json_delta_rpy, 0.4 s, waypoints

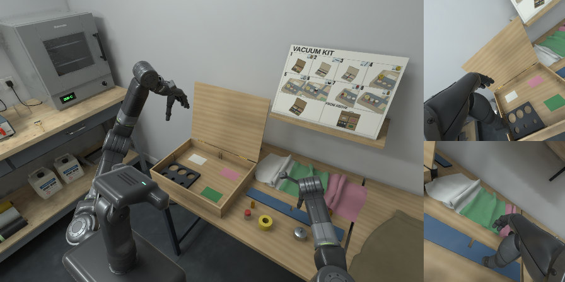R 682 -271 101, 2 7 -100, 100 -3 2, 73, tips 15 3 124, 24 91 125, 6 91 125, -10 40 66, -21 39 59. L 563 268 422, 0 0 -100, -100 0 0, 96, tips 15 12 123, 21 -106 124, 4 -106 125, -13 -107 122, -28 -104 102. Base. Camera -26 -366 903, 63 49 -60, 58 -81 -6

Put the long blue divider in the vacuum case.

{"right": {"position": {"x": -13.9, "y": 5.5, "z": -8.3}, "rotation": {"roll": -4.2, "pitch": 0.8, "yaw": 1.5}, "thumb": {"thumb_x": -0.1, "thumb_y": -0.1, "thumb_z": 0.0}, "index": {"index_x": 0.0, "index_y": 0.4, "index_z": -0.1}, "middle": {"middle_x": 0.0, "middle_y": -0.2, "middle_z": 0.0}, "ring": {"ring_x": -0.1, "ring_y": 0.1, "ring_z": 0.0}, "little": {"little_x": 0.3, "little_y": 0.0, "little_z": -0.2}}, "left": {"position": {"x": 0.0, "y": 0.3, "z": -0.3}}}
